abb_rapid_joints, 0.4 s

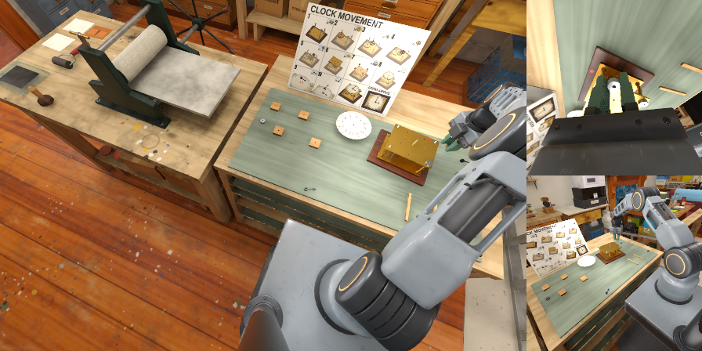R joints 20 54 66 0 60 -139, 608 -200 118, 0 0 -100, -87 -49 0, 19. Torso joints 522. Base. Camera -3 191 729, 40 17 -90, 39 -92 0
MoveAbsJ [20.1,53.8,66.1,-0.1,59.9,-139.4], vmax, fine, tool0;
g_MoveTo 18.9;
Set_torso [522.5];
Set_base [0.0,0.0,0.0];

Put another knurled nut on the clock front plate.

MoveAbsJ [16.7,54.5,63.3,0.1,62.5,-165.2], vmax, fine, tool0;
g_MoveTo 0.3;
Set_base [0.1,0.0,0.0];
